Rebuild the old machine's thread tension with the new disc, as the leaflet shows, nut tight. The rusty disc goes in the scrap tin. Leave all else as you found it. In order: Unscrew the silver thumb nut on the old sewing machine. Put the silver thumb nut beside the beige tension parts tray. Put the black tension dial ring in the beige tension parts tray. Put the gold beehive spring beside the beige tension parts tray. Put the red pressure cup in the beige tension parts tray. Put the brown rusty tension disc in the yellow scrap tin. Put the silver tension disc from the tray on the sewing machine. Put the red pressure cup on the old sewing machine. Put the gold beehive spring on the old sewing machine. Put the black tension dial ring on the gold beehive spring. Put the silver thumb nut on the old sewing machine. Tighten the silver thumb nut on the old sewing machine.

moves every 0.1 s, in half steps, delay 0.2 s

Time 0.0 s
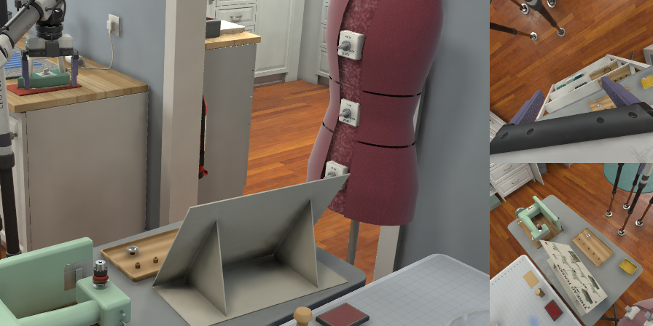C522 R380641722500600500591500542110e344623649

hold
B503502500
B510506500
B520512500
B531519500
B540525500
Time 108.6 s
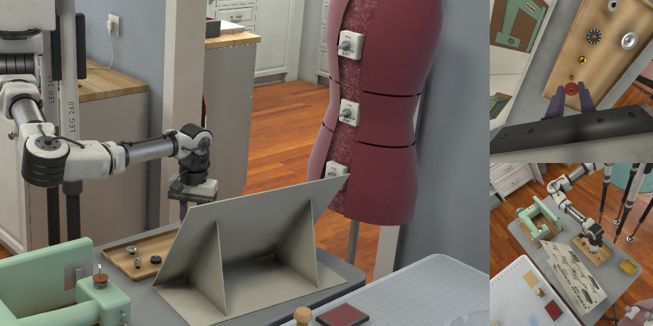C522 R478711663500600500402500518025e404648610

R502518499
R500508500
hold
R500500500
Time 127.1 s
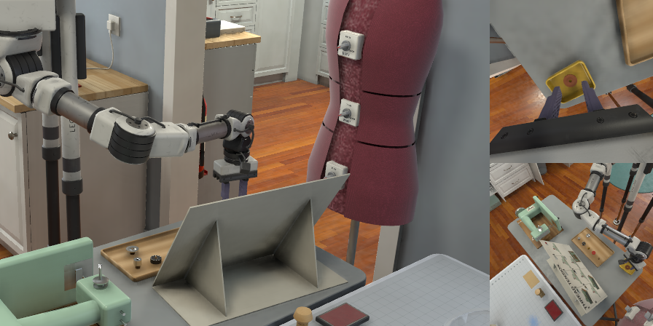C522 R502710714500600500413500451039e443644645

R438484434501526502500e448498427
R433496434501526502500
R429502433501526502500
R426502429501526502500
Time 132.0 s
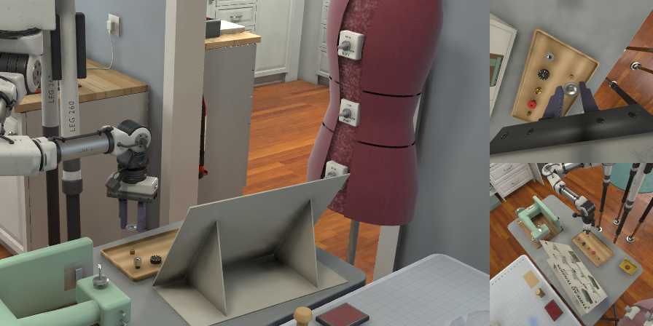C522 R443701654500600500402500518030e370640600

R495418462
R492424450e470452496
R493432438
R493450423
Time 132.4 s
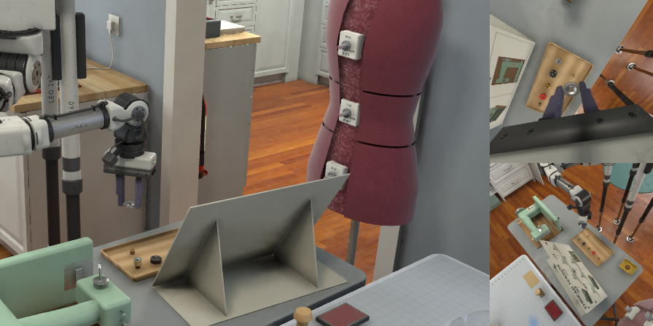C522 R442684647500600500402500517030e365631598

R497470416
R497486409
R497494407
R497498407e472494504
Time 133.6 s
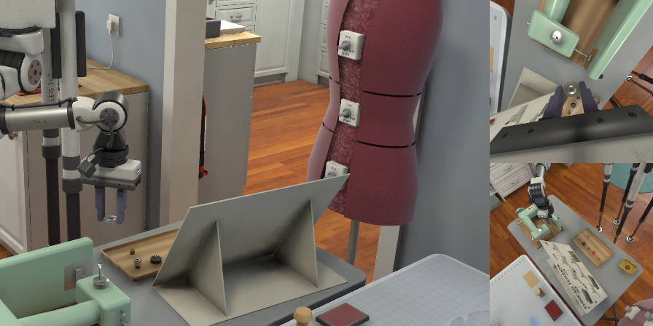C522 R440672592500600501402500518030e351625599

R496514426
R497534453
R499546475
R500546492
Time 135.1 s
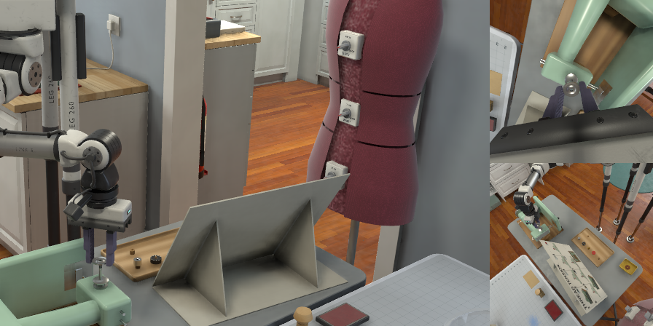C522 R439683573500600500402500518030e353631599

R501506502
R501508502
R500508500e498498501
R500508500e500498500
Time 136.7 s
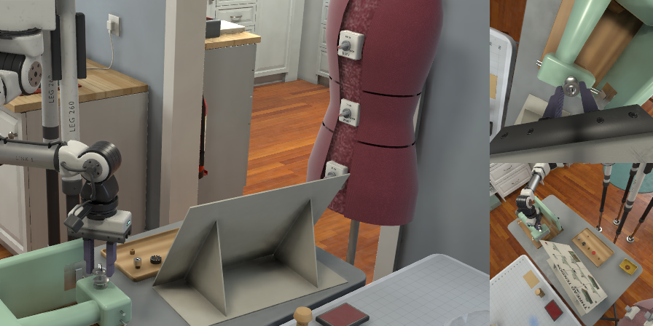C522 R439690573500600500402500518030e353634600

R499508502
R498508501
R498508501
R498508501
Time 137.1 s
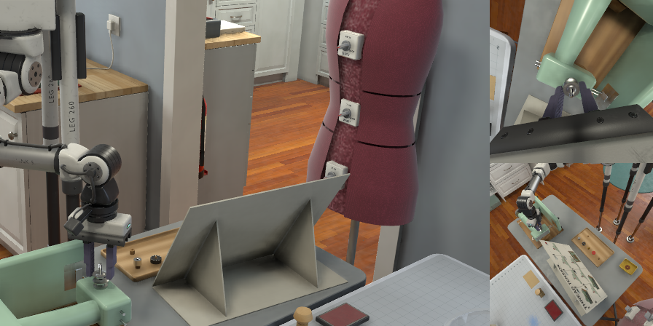C522 R439691573500600500402500518030e352634600

R498506501
R500504500
R500504500
hold
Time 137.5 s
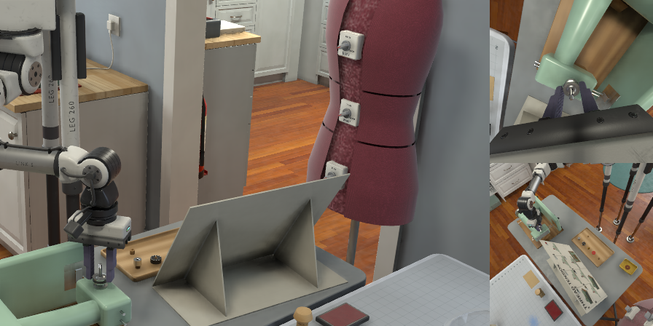C522 R439693573500600500402500518030e353635600

hold
R500502500500500500509
hold
hold
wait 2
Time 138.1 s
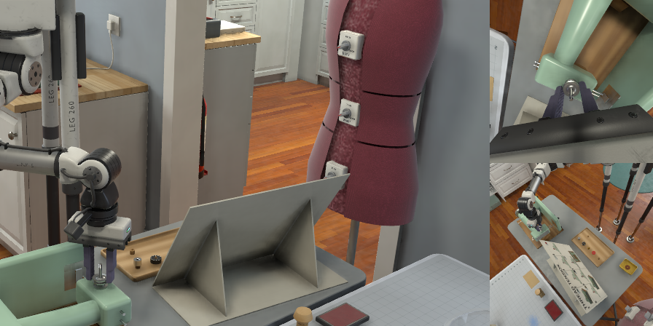C522 R439693573500600500402500518035e353635600

hold
R500488500
R500478500
R500462500
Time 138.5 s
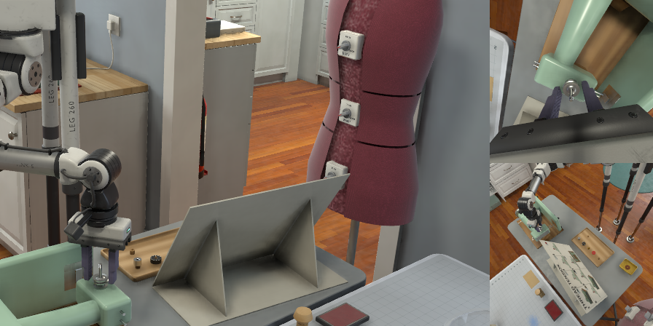C522 R439693573500600500402500518039e353635600

R501448504e501466496
R505432509
R507426519
R522442542
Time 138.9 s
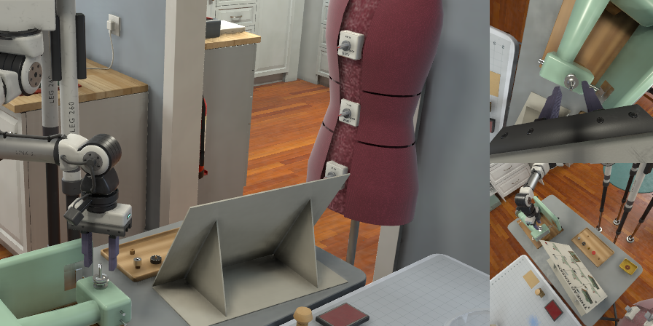C522 R439682574500600500402500518039e353629599

R534466567
R542488584
R541500588e528496496
R542508590
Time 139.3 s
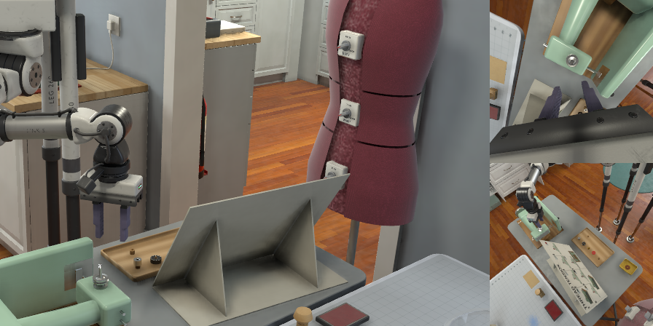C522 R445674586500600500402500518039e356626599

R544508589
R543508588
R543506586502500499497
R543506586e552498500
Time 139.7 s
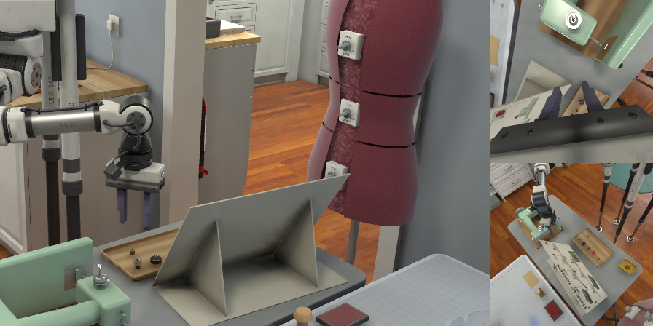C522 R454675605500600500402500518039e364627598

R543506586500500500500
R541506586
R541506588
R543506588
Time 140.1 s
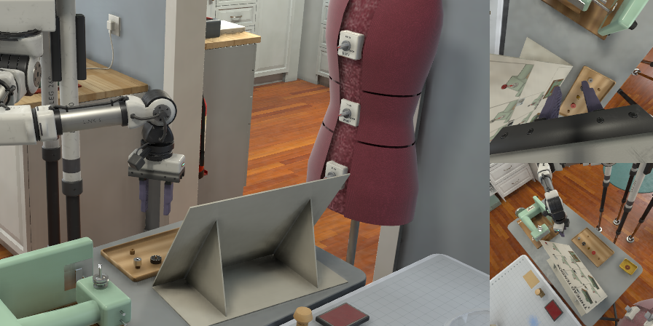C522 R463676623500600500402500518036e376627598

R544508589
R543512588e576502518
R539518587e570502520
R530534577
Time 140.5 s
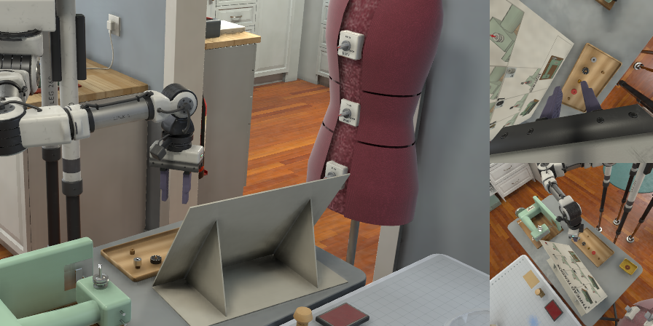C522 R471678642500600500402500518036e391628601

R520556565
R513576553
R511584547
R509590539e521542515
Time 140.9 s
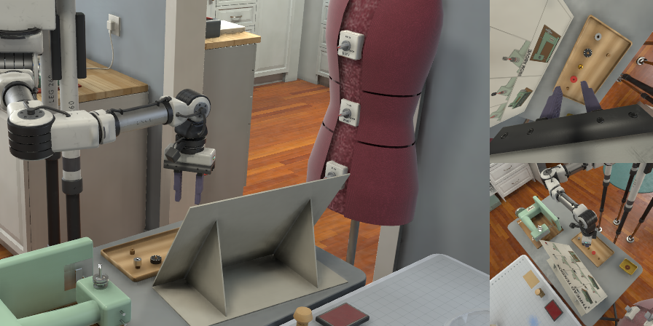C522 R476689656500600500402500518036e401633605

R506592529e516538514
R502588516
R500580508
R501568502
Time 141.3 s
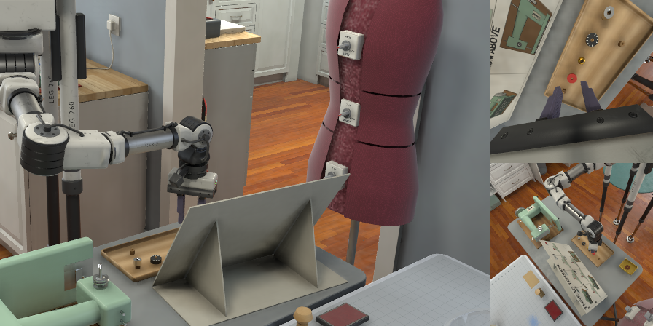C522 R477708662500600500402500518036e405642609

R501552502
R500532500
R500518500
hold
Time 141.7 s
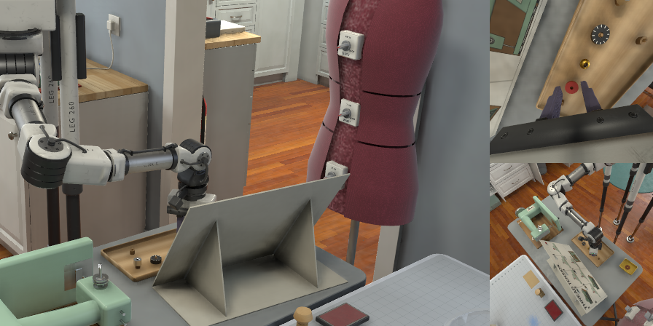C522 R477719663500600500402500518036e405648610

hold
R500500500
hold
R500500500500500500497
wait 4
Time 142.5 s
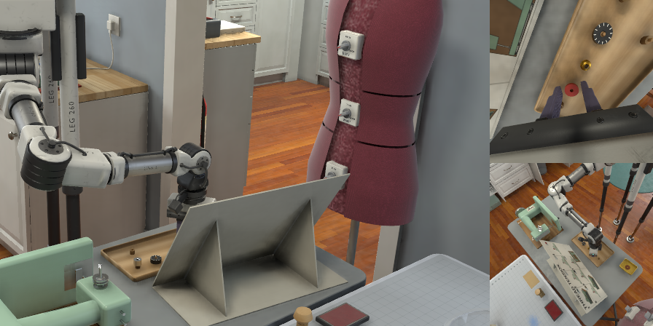C522 R477720663500600500402500518036e405649610

R500500500500500500497
hold
R500500500500500500497
hold
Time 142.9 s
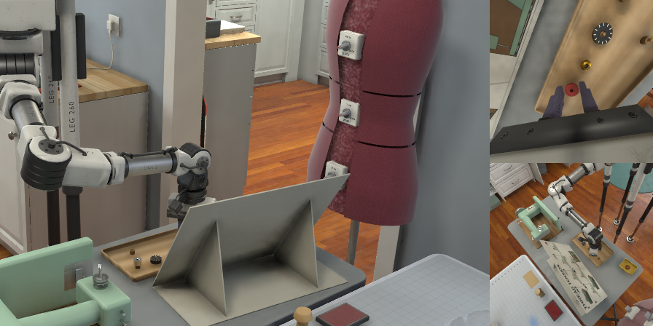C522 R477720662500600500402500518030e405649610

R500500500500500500497
hold
R500500500500500500497
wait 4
R500496500
R499490498
R500482500
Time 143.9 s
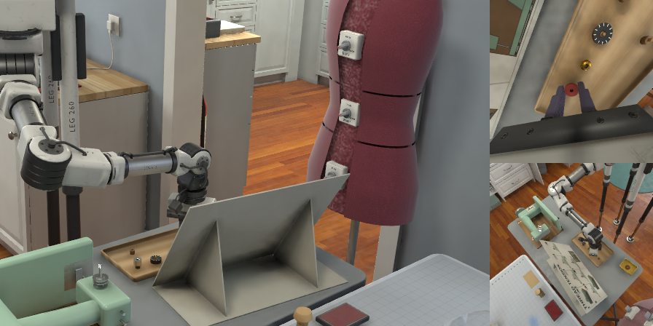C522 R477720662500600500402500518025e405649610

R500472500
R501458502e502474493
R499444498
R498430494
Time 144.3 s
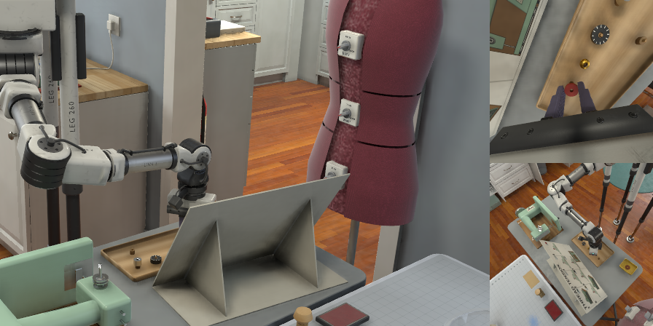C522 R477715662500600500402500518025e405646609

R496420487
R496414478
R496410472e488452487
R497412466e486450487
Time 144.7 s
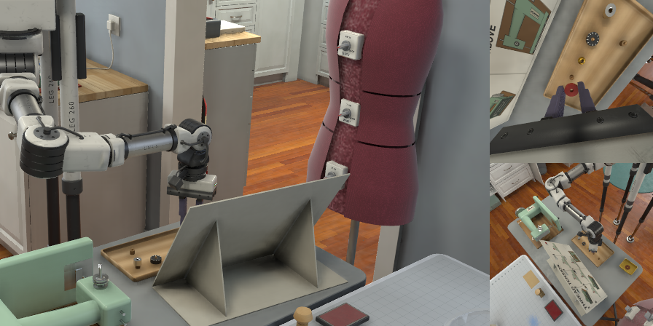C522 R477700661500600500402500518025e403638607

R493416460e479450485
R486426450
R478436438
R467458426
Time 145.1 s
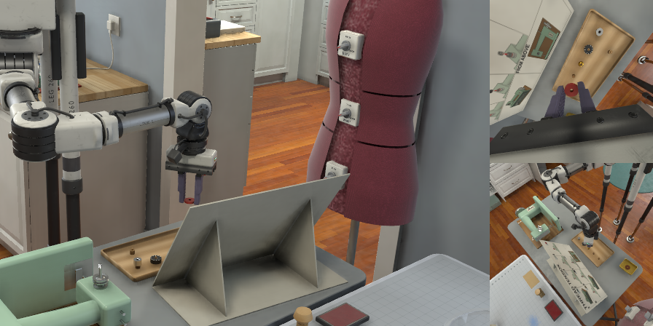C522 R476682653500600500402500518025e399629604

R458478418
R457492414
R459496412e430492487
R460496409
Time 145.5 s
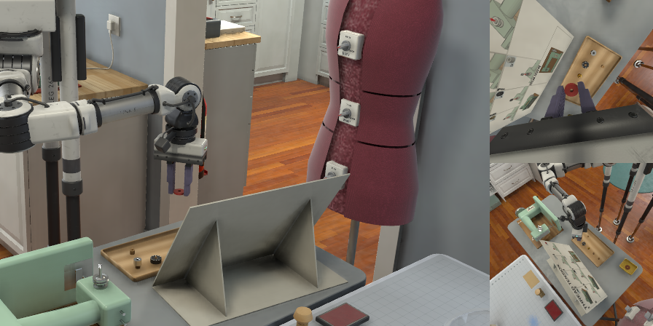C522 R469674637500600500402500518025e385627600

R460494409
R459496412
R459496414
R457496414
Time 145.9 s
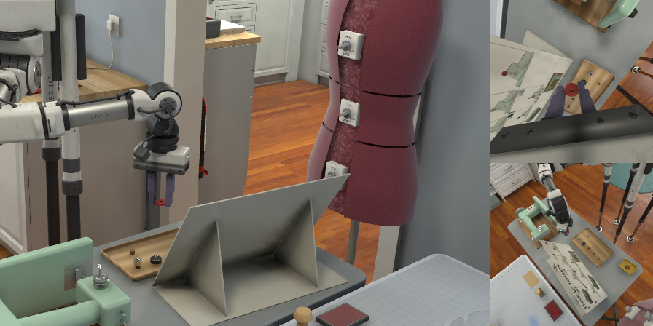C522 R461673619500600500402500518025e372626598

R457494412e451494501
R457496412e455492502
R457496414e461490503
R459498414
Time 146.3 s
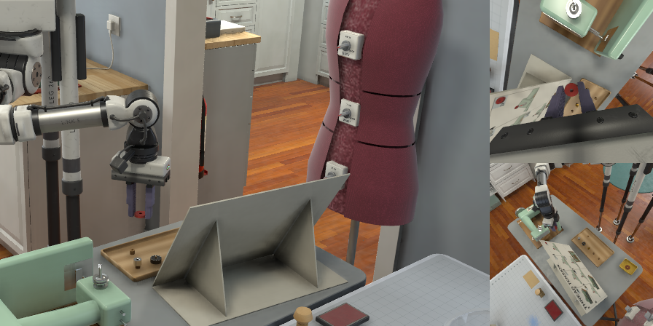C522 R452672600500600500402500518025e361625598

R461496413
R463502419
R465512429
R476530451
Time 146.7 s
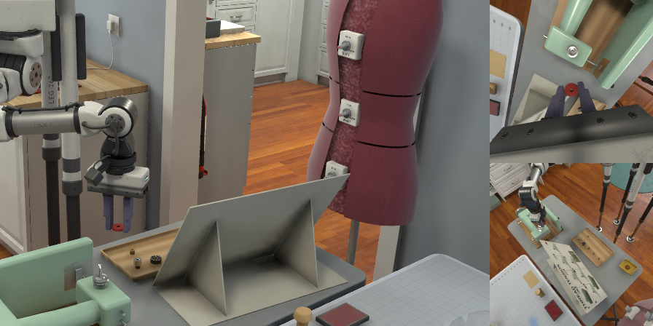C522 R444672582500600500402500518025e355626599

R486544473e492516502
R493544490e494514502
R497538497
R500526500
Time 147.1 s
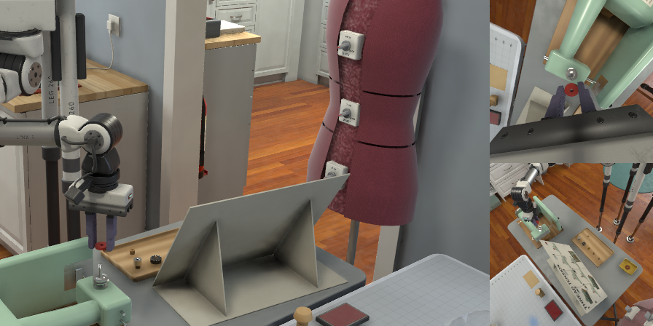C522 R439678573500600500402500518025e353628599

R500512500
R500504500
hold
hold
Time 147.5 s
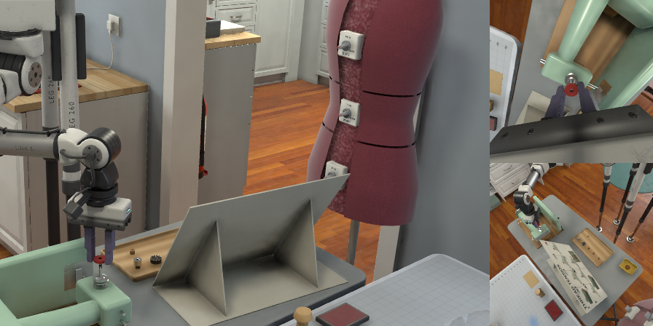C522 R439683573500600500402500518025e353630599

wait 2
R502502499
hold
R502504499
R502504499
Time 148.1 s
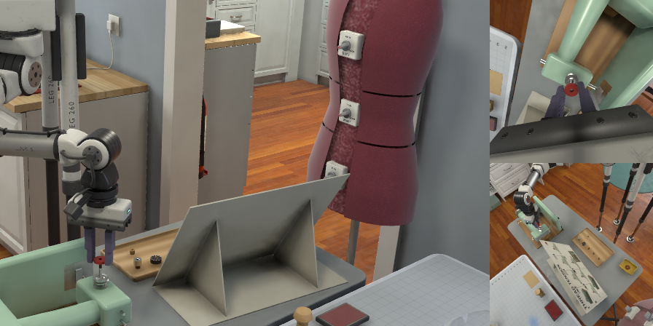C522 R439683573500600500402500518025e353631599

R500506500
R500506500
R500508500
R500508500
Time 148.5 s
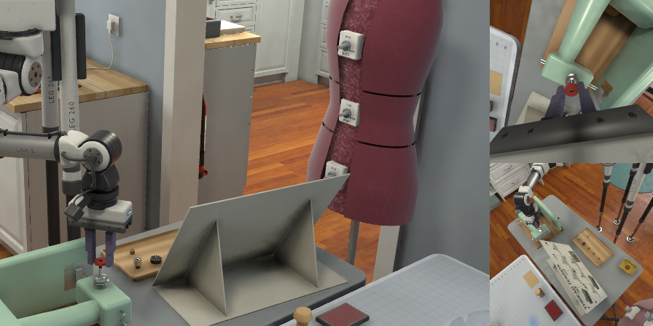C522 R439684573500600500402500518025e353631599

R500508500
R500510500
R500510500
R502510499
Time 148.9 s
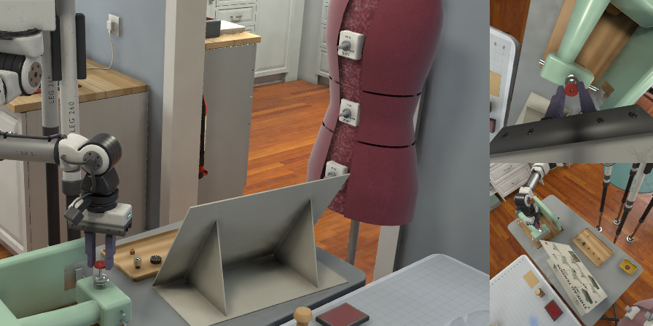C522 R439686573500600500402500518025e353632599

R502508499
R502508499
R500510500
R500510500
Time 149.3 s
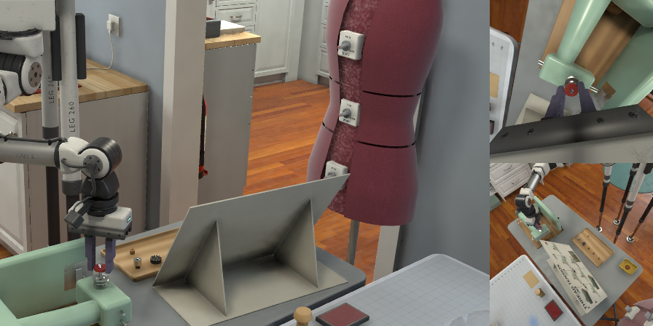C522 R439688573500600500402500518025e353633600

R500510500
R500508500
R500508500
R502506499
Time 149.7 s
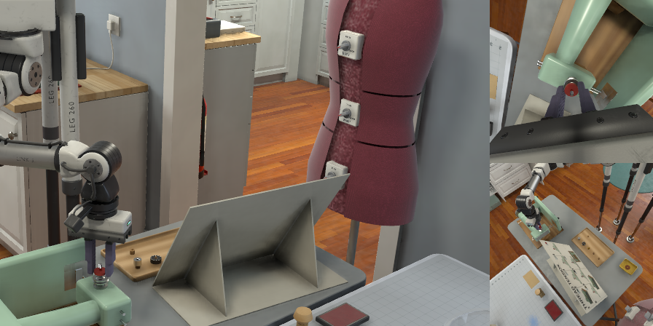C522 R439690573500600500402500518025e353634600

R502504499
R500504500
hold
R501504498
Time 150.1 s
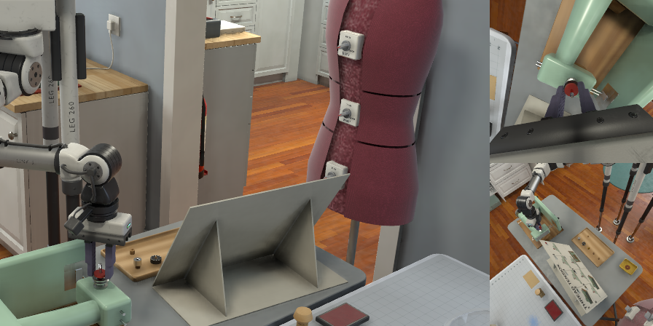C522 R439691573500600500402500518025e353635600

hold
hold
R502500499500500500509
hold
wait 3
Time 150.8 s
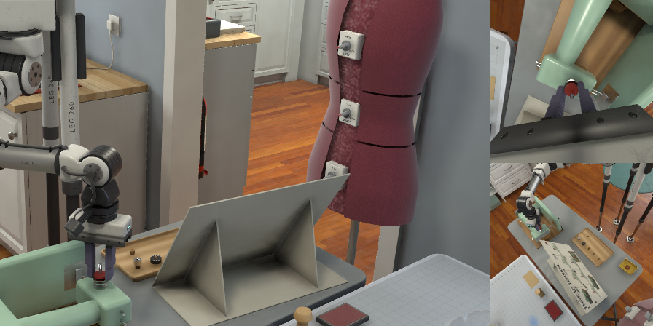C522 R439691573500600500402500518025e353635600

hold
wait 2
R498492501
R498480501
R500462500e499476498
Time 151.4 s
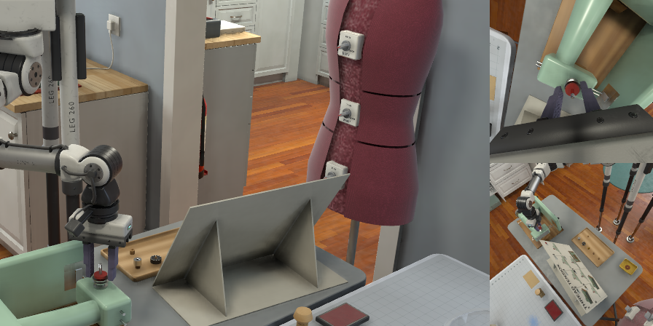C522 R439691573500600500402500518034e353635600

R501450502e501470498
R503436512e501464496
R510432526e505468496
R521450554e510480497
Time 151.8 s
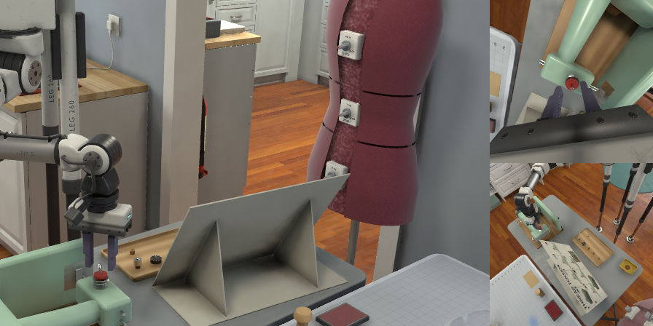C522 R439683573500600500402500518034e353629599

R532474578e518488497
R536500592e518500497
R536504592500500500497
R532508593
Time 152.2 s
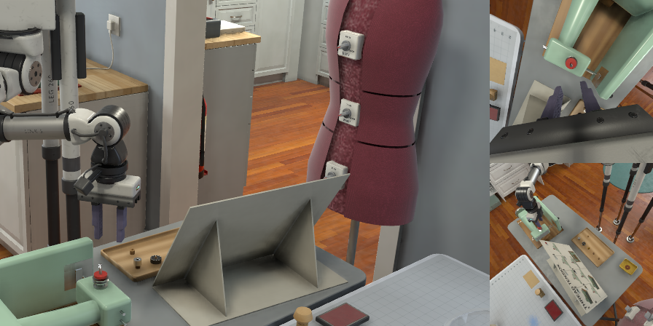C522 R444674586500600500402500518034e356626599

R532508591
R533508588
R535508588
R537506587e549500499
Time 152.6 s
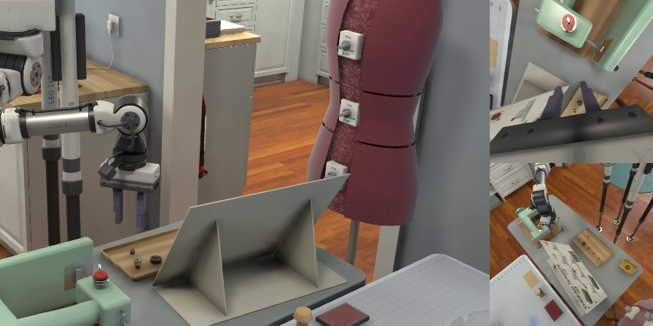C522 R451675605500600499402500518031e362628598

R538506589e556498501
R538506589e554502501
R535510588502500499497e557508505
R535516586e562508507
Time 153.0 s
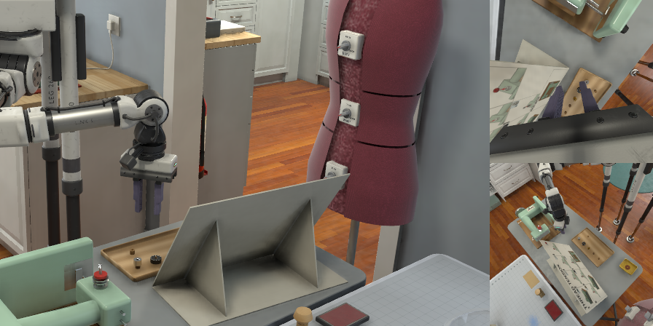C522 R458677623500600500402500518031e374628598

R534524584500500500497
R527542575500500500500
R520562563
R513578553
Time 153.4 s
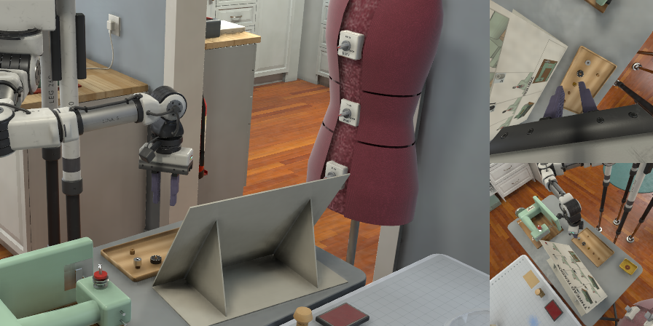C522 R465681641500600500402500518028e386631600

R509584547e527540513
R505588540e520540513
R502590531e512546513
R500588515e503546512
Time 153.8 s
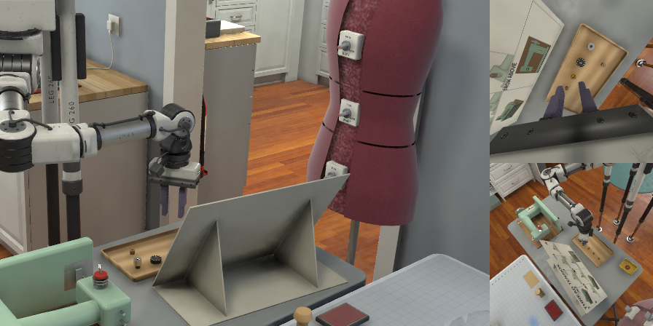C522 R468697652500600500402500518028e392640603

R501582504e501538510
R500568500
R501550502
R500532500
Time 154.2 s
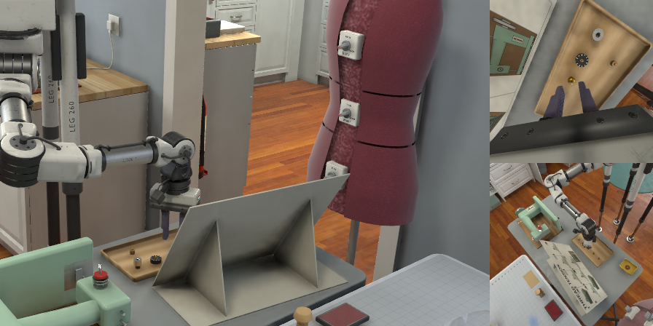C522 R468715655500600500402500518028e393648605

R500518500
R498508501
hold
hold
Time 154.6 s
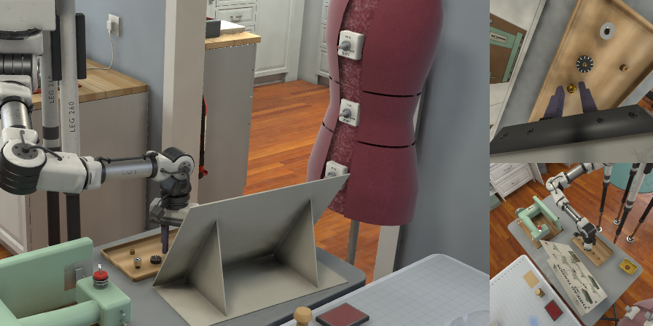C522 R468721655500600500402500518028e393650606

hold
R502500499500500500497
R502500499500500500496
R500500500
R500500500500500500497
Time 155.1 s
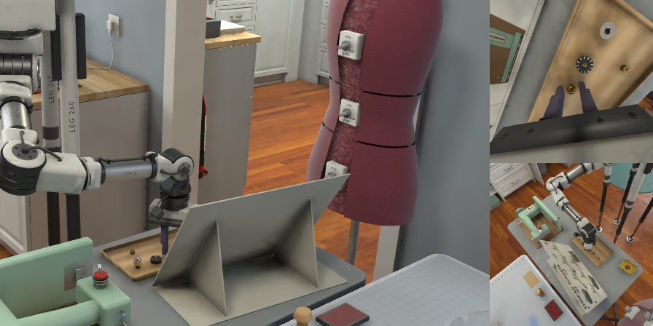C522 R468721655500600500402500518024e393651606

hold
R500500500500500500497
hold
R500500500500500500497
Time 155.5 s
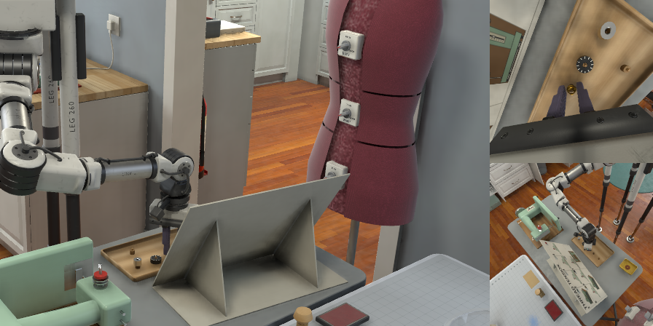C522 R468721655500600500402500518018e393651606

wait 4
R499494498
R499488498
R500478500
R498470501
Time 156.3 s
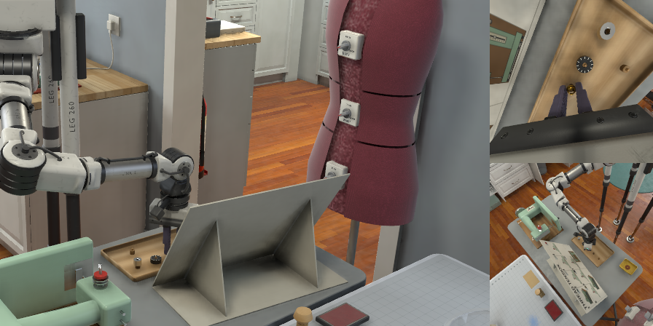C522 R468720655500600500402500518017e392650606

R498456501
R499444498
R498430494e499462490
R498420486e497454488
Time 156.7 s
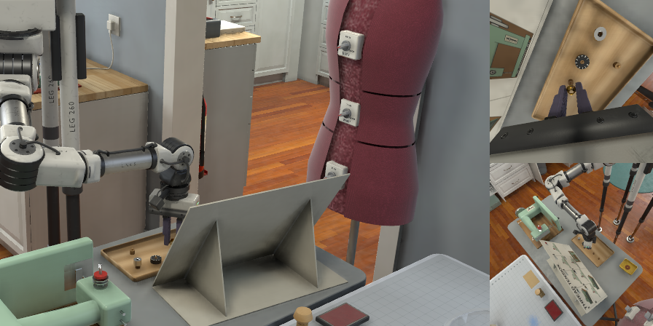C522 R468711655500600500402500518017e392646605

R498414478e490450486
R496412472
R495412466
R495414460
